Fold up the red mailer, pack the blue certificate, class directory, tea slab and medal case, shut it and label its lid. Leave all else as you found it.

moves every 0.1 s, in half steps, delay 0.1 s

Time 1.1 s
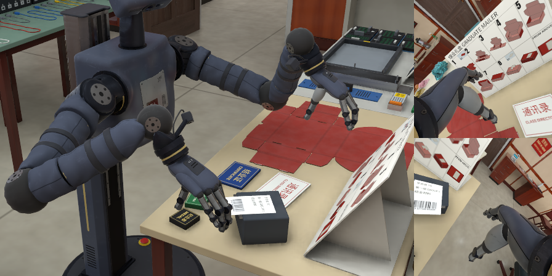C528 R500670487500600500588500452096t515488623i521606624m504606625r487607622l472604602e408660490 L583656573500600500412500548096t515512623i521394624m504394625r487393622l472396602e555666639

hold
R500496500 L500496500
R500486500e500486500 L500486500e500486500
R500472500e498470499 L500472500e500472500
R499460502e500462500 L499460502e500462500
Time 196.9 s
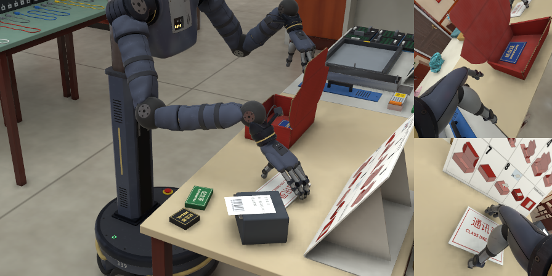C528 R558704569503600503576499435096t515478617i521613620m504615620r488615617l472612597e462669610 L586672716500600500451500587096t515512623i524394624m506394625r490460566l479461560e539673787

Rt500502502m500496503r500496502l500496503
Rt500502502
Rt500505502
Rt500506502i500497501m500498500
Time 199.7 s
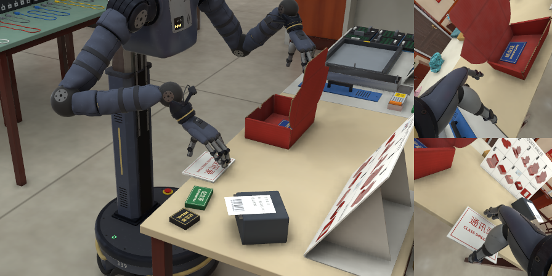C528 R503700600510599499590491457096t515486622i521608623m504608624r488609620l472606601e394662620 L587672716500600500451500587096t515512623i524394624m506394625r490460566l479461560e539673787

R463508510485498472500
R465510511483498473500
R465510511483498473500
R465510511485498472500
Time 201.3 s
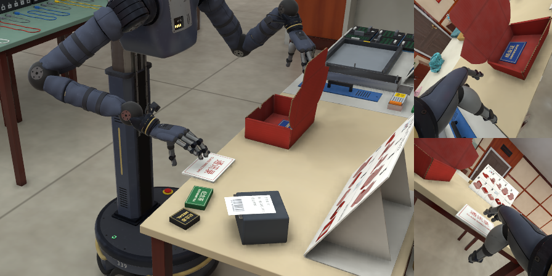C528 R491703604546586481579450466096t515486622i522607623m505608625r487591622l473599605e376655647 L586672716500600500451500587096t515512623i524394624m506394625r490460566l479461560e539673787

Rr502476453l504463455
Rr501495479l501491466
hold
Rr500500498
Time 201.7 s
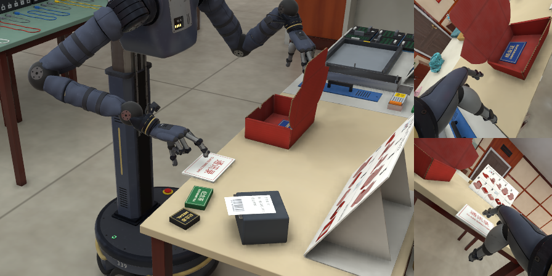C528 R491703604546586480579450466096t515488623i524605625m506607625r490540569l478538564e376655647 L586672716500600500451500587096t515512623i524394624m506394625r490460566l479461560e539673787

Rr500501496l501500498
Rr500500498
Rr500500498
hold
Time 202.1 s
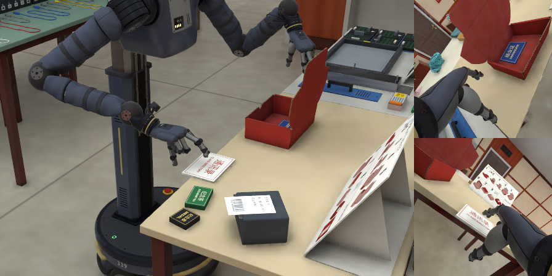C528 R491703604546586481579450466096t515488623i524605625m506607625r490540566l479539559e376655647 L586672716500600500451500587096t515512623i524394624m506394625r490460566l479461560e539673787

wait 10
R504504500493504487500t500514502i500491501m500491500
R508510502488506476500t500517502i500487501m500488500
R508510502486506470500t500515501i500488500m500488500
R509510500486506470500t500511500i500491499m500488500
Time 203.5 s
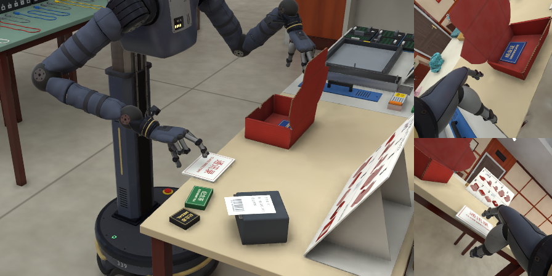C528 R492704604555579474572439467079t515501625i524594626m506597625r490540566l479539559e378660655 L586672716500600500451500587096t515512623i524394624m506394625r490460566l479461560e539673787

R509512500486506470500t500511500i500489500m500488500
R509512500485506469500t500507500i500489500m500488500
R510510498485504469500t500505500i500495500m500495500
R509510496486502470500t500499500i499500500
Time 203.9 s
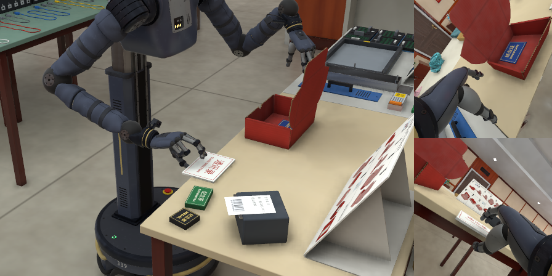C528 R494705603569564465557423471056t515512625i524582626m506584625r490540566l479539559e383665662 L586672716500600500451500587096t515512623i524394624m506394625r490460566l479461560e539673787

R513510493485500472500t500506500i500498500m500498500r500500499
R515508492486500475500t500501500i500498500r500501500
R510504494492500485500t500506499i500496499m500496499r500500499
R503502499498500495500t500498500i500499500m500499500r500500501
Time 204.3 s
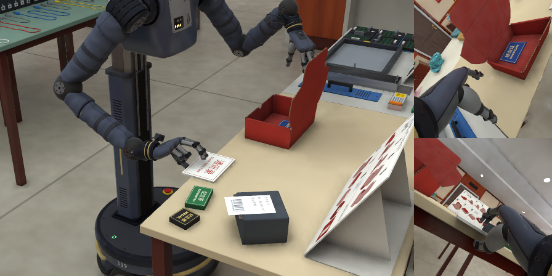C528 R497706602580543458538410480049t515516625i524580625m506581625r490540566l479539559e390672663 L586672716500600500451500587096t515512623i524394624m506394625r490460566l479461560e539673787

Rt500498500i500501500r500500501
Rr500500501
R500500500500500500500t500504500i500496500m500496500r500500499
Rt500505500m500495500r500500499
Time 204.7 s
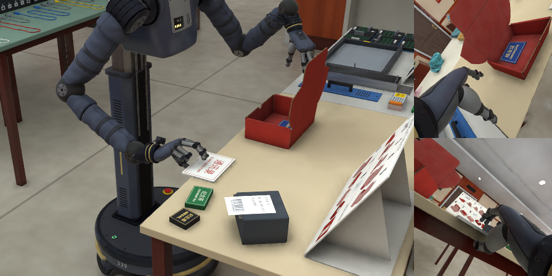C528 R498706602581541458536409481050t515515625i524579625m506579625r490540567l479539559e391673663 L586672716500600500451500587096t515512623i524394624m506394625r490460566l479461560e539673787

Rt500505500i500495500m500495500
Rt500505500i500495500m500495500
Rt500504500i500495500m500495500
Rt500504500i500495500m500495500
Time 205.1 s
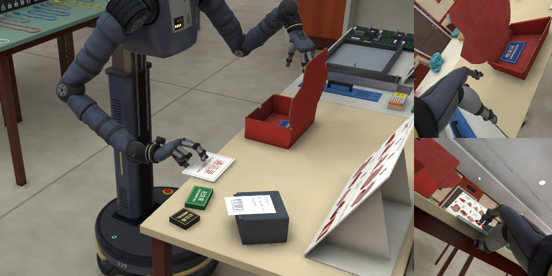C528 R498707602581541458536409481039t515520625i524574625m506574625r490540566l479539559e391673663 L586672716500600500451500587096t515512623i524394624m506394625r490460566l479461560e539673787

Rt500504500i500495500m500495500
Rt500505500i500495500m500495500
Rt500505500i500495500m500495500
Rt500505500i500495500m500495500
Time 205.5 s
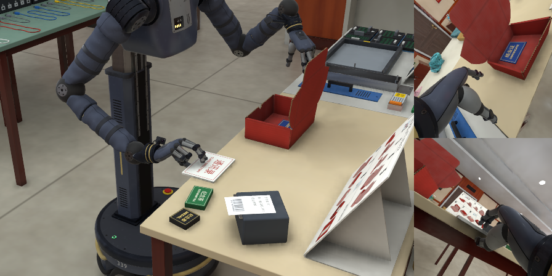C528 R498707602581541458536409481025t515526625i524566625m506566625r490540566l479539559e391673663 L586672716500600500451500587096t515512623i524394624m506394625r490460566l479461560e539673787

Rt500505500i500495500m500495500
Rt500505500i500495500m500495500
Rt500505500i500495500m500495500
Rt500505500i500495500m500495500
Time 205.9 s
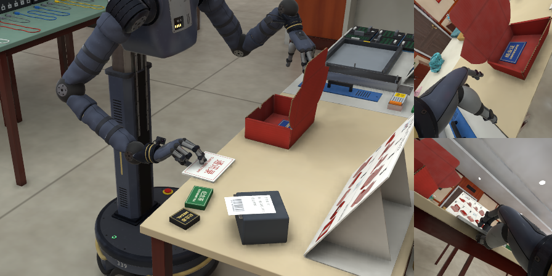C528 R498707602581541458536409481015t515531625i524561625m506561625r490540566l479539559e391673663 L586672716500600500451500587096t515512623i524394624m506394625r490460566l479461560e539673787

Ri500498500m500499500
Rt500506498i499497499m500497498r500500499
Rt501511496i499495498m500495497r500500497l500500498
Rt501513495i499493497m500493496
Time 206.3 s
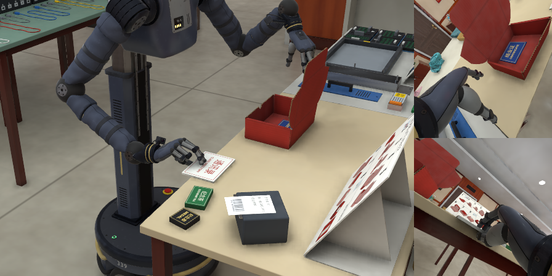C528 R498706602581541458536409481006t515537624i523558625m506558625r490540565l479539559e391673663 L586672716500600500451500587096t515512623i524394624m506394625r490460566l479461560e539673787

Rt501513495i499492497m499493497r500500497l501500497
Rt501515494i498491496m499491496r500500497
Rt501517493m499490495r500500497l501501497
Rt502518493i498490496r500500497
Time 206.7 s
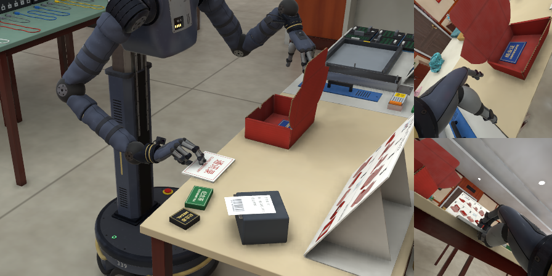C528 R498706602581540458536409481005t515538623i523557625m506558625r490540561l479539555e391673663 L586672716500600500451500587096t515512623i524394624m506394625r490460566l479461560e539673787

Rt502519492m500489495r500500497l500500498
Rt502520492i498489496r500501497l500500498
Rl500500498
Rt502519492l500501498
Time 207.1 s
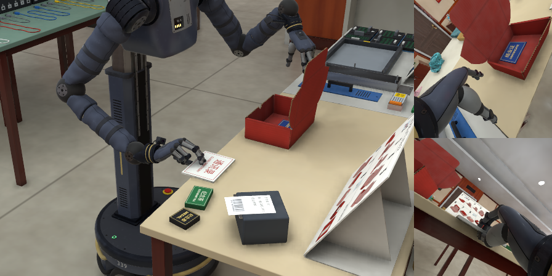C528 R498706602581540458536408481004t516538623i523557625m507558625r490540558l479540553e391673663 L586672716500600500451500587096t515512623i524394624m506394625r490460566l479461560e539673787

Rr499501499
Rt502518493i499490496l500501499
hold
Rt501517493r500501499l500501499
R500500500t501516493i498491496m499490495
R500488500r500501499
R500474500t501516494i498491497r500501499
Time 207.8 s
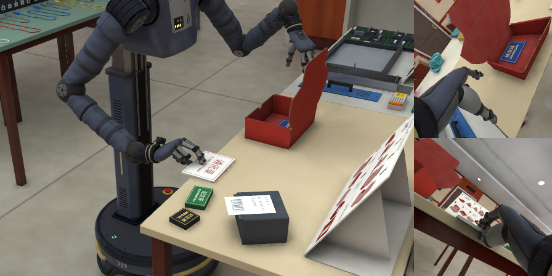C528 R498705602581540458536408481004t516538623i524557624m507557625r490542556l478542551e391673663 L586672716500600500451500587096t515512623i524394624m506394625r490460566l479461560e539673787

R500468500t502518493i498490496m499490495
R500468500t502519492m499490495
R500480500i498489495m499489495
Rt502518493i498489496
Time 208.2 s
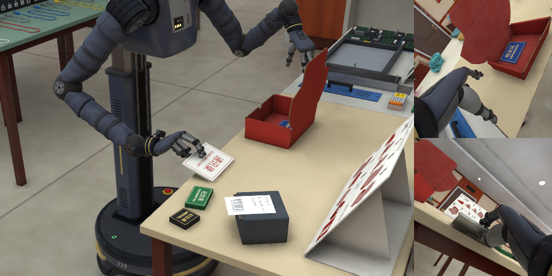C528 R498700602581541458536409481002t516540623i524556625m507557624r490543556l478542551e389671663 L586672716500600500451500587096t515512623i524394624m506394625r490460566l479461560e539673787

Rt502517493
hold
Rt502516494i498491496m498491495
Rt501514495i498491497m498491496
Rt501513495i498492497m499492496
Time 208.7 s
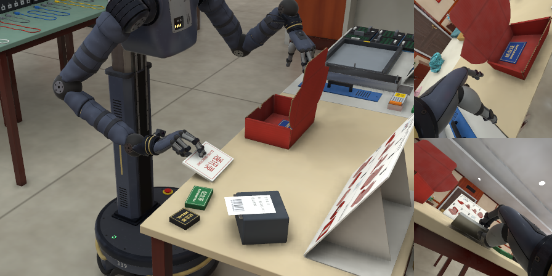C528 R498700602581541458536409481002t515539623i524556625m506556625r490543556l478542551e389671664 L586672716500600500451500587096t515512623i524394624m506394625r490460566l479461560e539673787

hold
hold
R519456494507500513500t502512496m500493497
R539410491512500524500
R546392495515500528500i499493497
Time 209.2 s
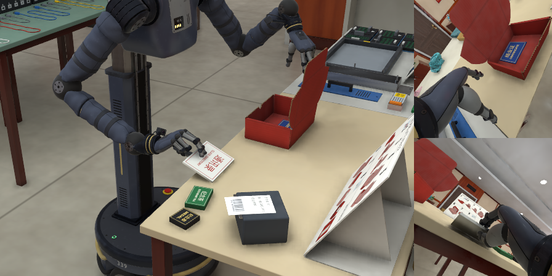C528 R499696601579545459539411479002t515539623i523556625m506556625r490543556l478542551e388670663 L586672716500600500451500587096t515512623i524394624m506394625r490460566l479461560e539673787

R549398501516502529500
R562412515514502525500t501511496
R575432529511502522500
R584454542509504518500
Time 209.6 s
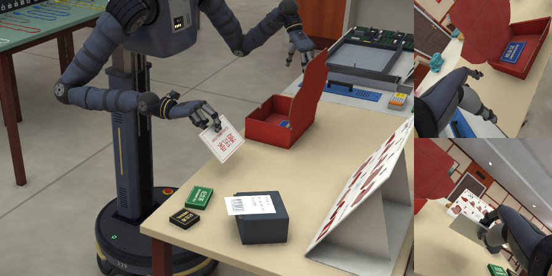C528 R511676602568564464557423469002t516539623i523556625m507556625r490543556l478542551e393674659 L586672716500600500451500587096t515512623i524394624m506394625r490460566l479461560e539673787

R588470556507504513500e617558505
R588480565504502509500e599540493
R582486568503502506500e588528488
R573492577504500505500e576518493
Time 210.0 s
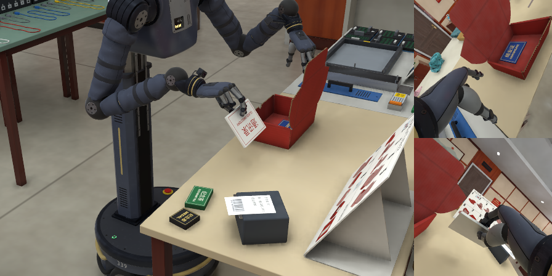C528 R532668615559573466564432464002t516539623i523556625m507556625r490543556l478542551e422688658 L586672716500600500451500587096t515512623i524394624m506394625r490460566l479461560e539673787

R566496585503500504500e568512495
R562496589501500503500e564508495
R561498591501500503500e564506491
R558498592501498503500e568502486
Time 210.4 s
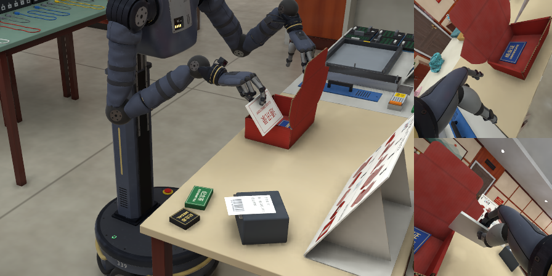C528 R545667631557575467565434462002t516539623i523556625m507556625r490543556l478542551e433690658 L586672716500600500451500587096t515512623i524394624m506394625r490460566l479461560e539673787

R558500592503498504500e575500483
R559502590e582496482
R559508585e584490479
R558532567503500504500e570486469
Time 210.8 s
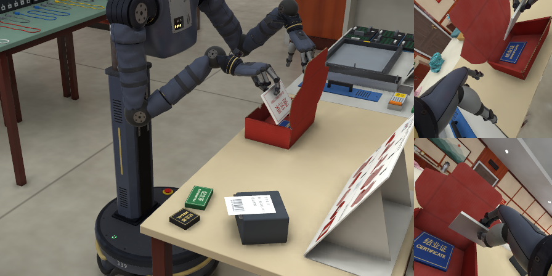C528 R559668653555577468567436462002t516539623i523556625m507556625r490543556l478542551e454689654 L586672716500600500451500587096t515512623i524394624m506394625r490460566l479461560e539673786

R554556540e544488480
R538566513503498504500e513496493
R521560500e493502496
R507548495e487504495
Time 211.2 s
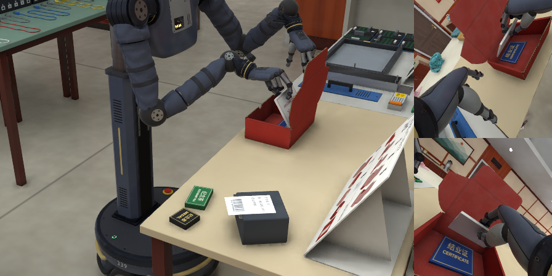C528 R569678661553578469568438461002t516539623i523556625m507556625r490543556l478542551e460688651 L587672716500600500451500587096t515512623i524394624m506394625r490460566l479461560e539673787

R500534496e488502496
R498518499
hold
hold
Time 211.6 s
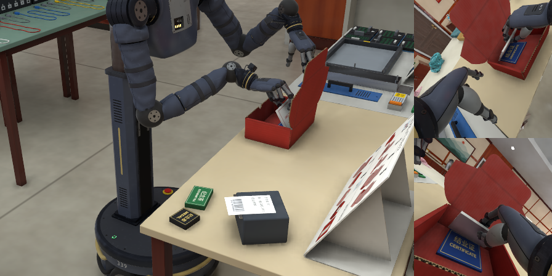C528 R570686660554579469568438461002t516539623i523556625m507556625r490543556l478542551e457688651 L586672716500600500451500587096t515512623i524394624m506394625r490460566l479461560e539673787

Rm499492496
hold
hold
R503512499507500513500t500505498i499497499m499496498
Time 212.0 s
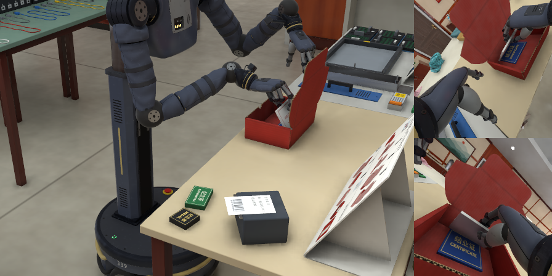C528 R570686660554579469568438461002t516539623i523556625m507556625r490543556l478542551e457688651 L586672716500600500451500587096t515512623i524394624m506394625r490460566l479461560e539673787

R504526497515500524500t500501500i500501500m501500500
R500530500514500525500t500499500i500502500m500502500
R494532503513500523500t500498500i500503500m500503500
R494530503510500519500t500498499i500504500m500504500e515496490
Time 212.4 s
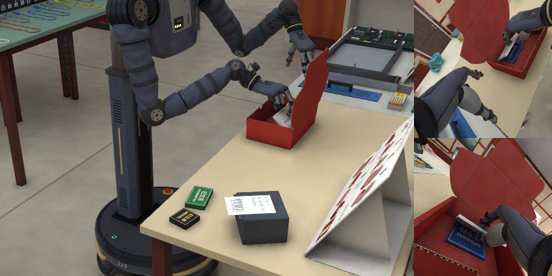C528 R569691660541588477577453456007t515536624i523558625m507557625r490543556l478542551e460688652 L586672716500600500451500587096t515512623i524394624m506394625r490460566l479461560e539673787

R492530503509500516500t500493500i500508500m500510500r500499502l500499501e516492474
R492528503508500515500t500482500i501517500m500518500r500498506l501498505e511494483
R491526504508500515500t500480500i500520500m499520499r500499504l500499504e505498498
R486518509509500514500t500482500i500514500m500512500r500499503l501498504e503500506
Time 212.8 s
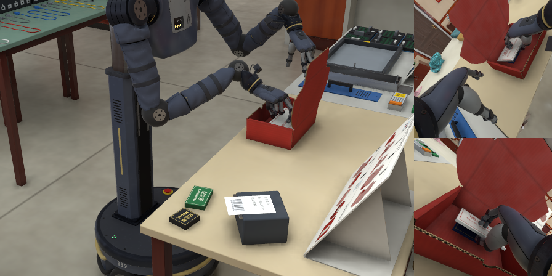C528 R567698661529594483582466454034t515522624i524571625m507572625r490541559l478540554e462687649 L586672716500600500451500587096t515512623i524394624m506394625r490460566l479461560e539673787

R480508512509500514500t500488499i500503500m500502500r500499505l500499504e503500506
R480492512509500516500t500496500m500497501l501499504e514496494
R482474509509500516500t500504500i500497500r500500504l500501503e529490484
R490448497509500518500t500508501l500500502e543484487
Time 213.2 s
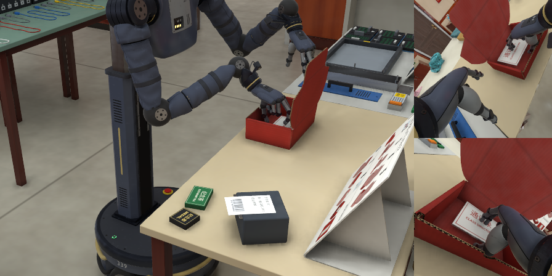C528 R563698664519598490585479452054t515509624i524578625m506578625r490540565l479539558e463687650 L586672716500600500451500587096t515512623i524394624m506394625r490460566l479461560e539673787

R497426485510500519500t500508501l500500501e556478496
R500410470512500520500t500504501e566470490
R499412463510500519500e571460465
R498444474505500512500e548470464
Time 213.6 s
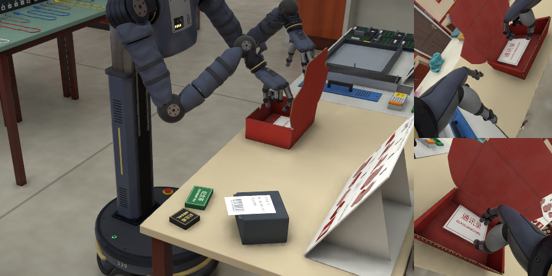C528 R561682660505600498587494450046t515517625i524577625m506577625r490540566l478539560e475682647 L586672716500600500451500587096t515512623i524394624m506394625r490460566l479461560e539673787

R499482488
hold
hold
R479500459t500496500i500504501m500504500e477498458
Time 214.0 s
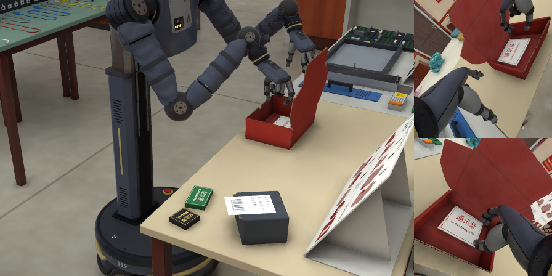C528 R561677658502600499587498450046t515517625i524577625m506577625r490540566l478539560e481678642 L586672716500600500451500587096t515512623i524394624m506394625r490460566l479461560e539674786

R457500419t500487500i500513501m500513500e456490404
R447498400t500486500i500513501m500513500e442484392
R447498400i500509500e434488415
R448498405502498501500t500496499i500503499
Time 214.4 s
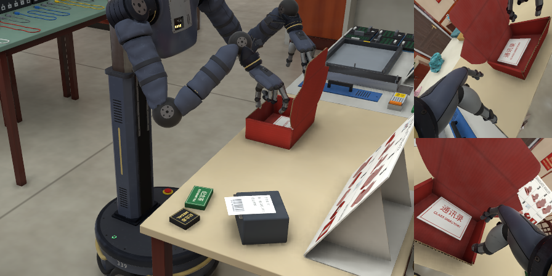C528 R552677641502600499587498450070t515505625i524590626m506589626r490540566l478539560e473676627 L586672715500600500451500587096t515512623i524394624m506394625r490460566l479461560e539673787

R449500408
R448500405m500501500
R447500404500498500500
R444500405500494500500
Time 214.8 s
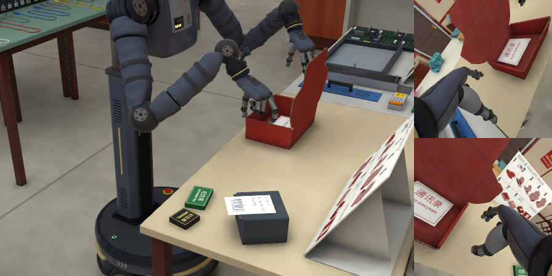C528 R541677620502600500587498451074t515503624i524591625m506591625r490540566l478539560e456675615 L586672716500600500451500587096t515512623i524394624m506394625r490460566l479461560e539673787

R443502407500492500500
R442502408500492500500
R441502410499492502500
R441504410499492502500
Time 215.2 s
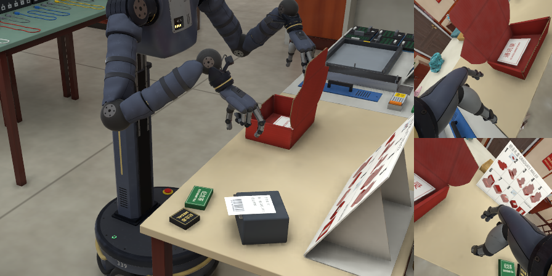C528 R528677600502600500590498457074t515503624i524591625m506591625r490540566l478539560e437669606 L586672716500600500451500587096t515512623i524394624m506394625r490460566l479461560e539673787

R441504410498490499500
R440504407498490499500
R440502407500490500500
R441502410500490500500
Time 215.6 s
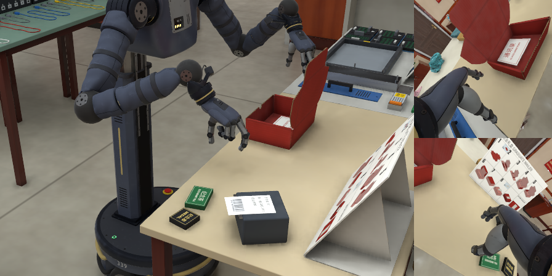C528 R515678580502600499593498464074t515503624i524591625m506591625r490540566l478539560e420661602 L586672716500600500451500587096t515512623i524394624m506394625r490460566l479461560e539673787

R441504410500492500500e459474496
R441508410500492500500e471482498
R445520416500492500500
R463552442500494500500
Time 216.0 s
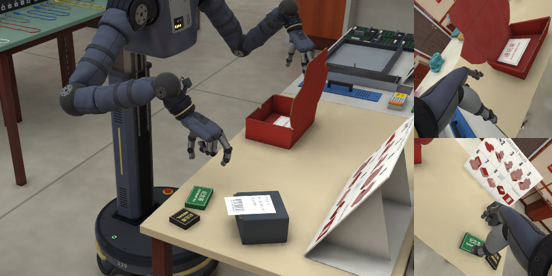C528 R501681559502600500596498471074t515503624i524591625m506591625r490540566l478539560e410655601 L586672716500600500451500587096t515512623i524394624m506394625r490460566l479461560e539673787

R480578469499496502500
R492558489
R498522499
hold
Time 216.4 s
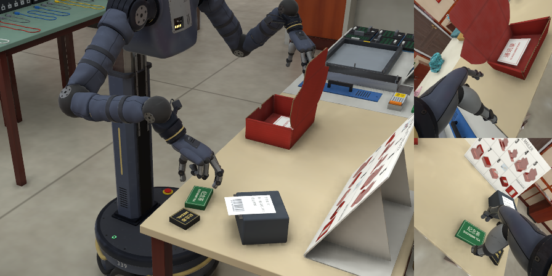C528 R498692554502600500596498473074t515503624i524591625m506591625r490540566l478539560e409657603 L586672716500600500451500587096t515512623i524394624m506394625r490460566l479461560e539673787

hold
hold
hold
R500534500
R499566502
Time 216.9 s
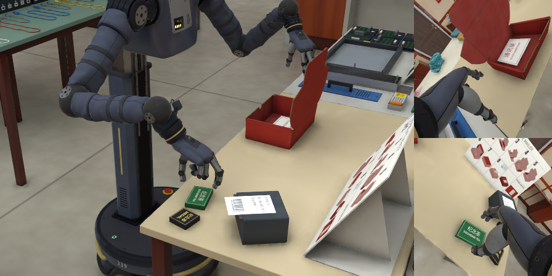C528 R498692554502600500596498473074t515503624i524591625m506591625r490540566l478539560e409657603 L586672716500600500451500587096t515512623i524394624m506394625r490460566l479461560e539673787

R499562502
R500538500
R500518500
hold
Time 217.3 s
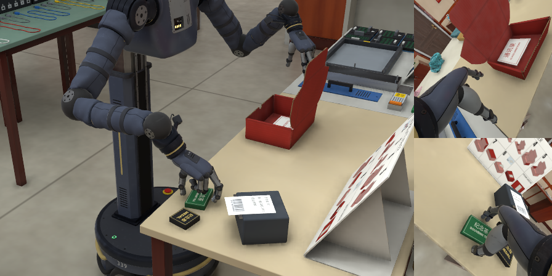C528 R498704555501600500596499473074t515503624i524591625m506591625r490540566l478539560e410661606 L586672716500600500451500587096t515512623i524394624m506394625r490460566l479461560e539673786

hold
Rt500506500i500495500m500496500
Ri500494500m500495500
Rt500506500i500494500m500495500
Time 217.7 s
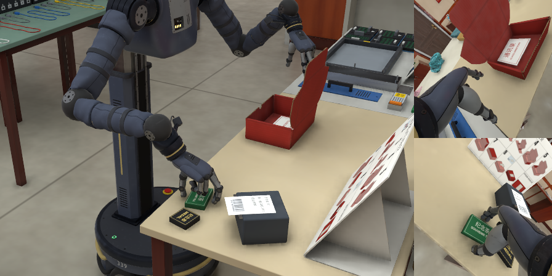C528 R498704555502600500596498473069t515505624i524588625m506589625r490540566l478539560e410661606 L586672716500600500451500587096t515512623i524394624m506394625r490460566l479461560e539673787

Rt500506500i500494500m500495500
Rt500505500i500494500m500495500
Rt500505500i500495500m500495500
Rt500504500i500495500m500495500
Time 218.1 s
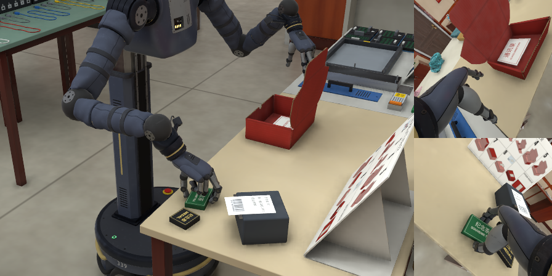C528 R498704555502600500596498473054t515512624i524581625m506582626r490540566l478539560e410661606 L586672716500600500451500587096t515512623i524394624m506394625r490460566l479461560e539673787

Rt500499500i500500501m500495500
R499498502m500495500
R499486502t500505500i500497500m500498499
R500474500t501516499i499493499m500496499r500500498l500501498
